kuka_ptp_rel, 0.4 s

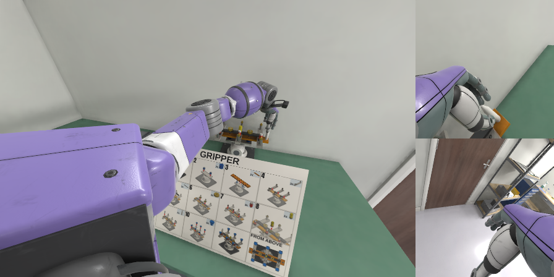R joints 45 110 21 99 103 -92 23, 381 -438 475, 0 0 -100, 98 -18 0, 96, tips 15 -12 123, 21 106 124, 4 106 125, -13 107 122. L joints 109 50 -70 46 66 -60 21, 680 489 199, 4 -3 -100, -92 -40 -3, 27, tips 15 -26 124, 24 -68 125, 7 -67 125, -10 -40 66. Torso joints 431. Base. Head 63 32. Camera 127 80 516, 39 76 -52, 89 -45 0

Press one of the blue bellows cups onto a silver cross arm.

R: PTP_REL {A1 0.03, A2 0.04, A3 0.02, A4 0.07, A5 0.03, A6 -0.02, A7 0.07}
L: PTP_REL {A1 3.47, A2 7.51, A3 -0.06, A4 10.39, A5 0.69, A6 -4.51, A7 -1.33}
L: GRIP(26.7)
